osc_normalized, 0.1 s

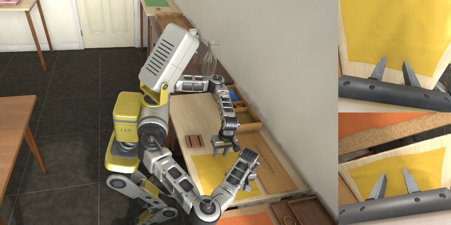R 422 -225 39, 0 0 -100, -97 -22 0, 40. L 379 -45 41, 0 0 -100, -97 -23 0, 40. Base. Camera 101 -802 936, 1 76 -65, 100 4 6

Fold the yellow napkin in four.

[-0.003, 0.004, -0.016, 0.000, 0.000, 0.000, 0.27, -0.002, -0.003, -0.019, 0.000, 0.000, 0.000, 0.28, 0.000, 0.000, 0.000]
